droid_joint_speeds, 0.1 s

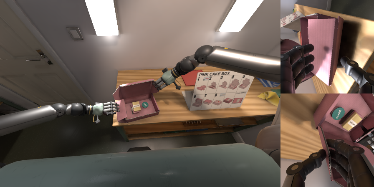R joints 95 57 -101 110 -50 11 7, 542 -147 1014, 16 53 -83, -78 58 22, 0, tips 0 -9 144, 23 5 146, 0 6 146, -23 7 147. L joints 62 71 -103 111 -13 24 44, 428 151 897, 14 -86 -48, -8 48 -88, 52, tips 0 36 145, 23 -35 146, 0 -34 147, -23 -35 146. Torso joints 785. Base. Head -4 54. Camera 127 -4 1502, 59 -4 -81, -7 -100 0

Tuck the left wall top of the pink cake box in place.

[0.00, 0.00, 0.00, 0.00, 0.00, 0.00, 0.00, 1.00, 0.000, 0.000, 0.000, 0.000, 0.000, 0.000, 0.000, 0.000, 0.000, 0.000, 0.000, 0.000, 0.10, -0.11, 0.07, 0.25, -0.19, -0.52, 0.19, 0.58, 0.000, 0.000, 0.000, 0.000, 0.000, 0.000, 0.000, 0.000, 0.000, 0.000, 0.000, 0.000, 0.000, 0.000, 0.000, 0.00, 0.00, 0.00]
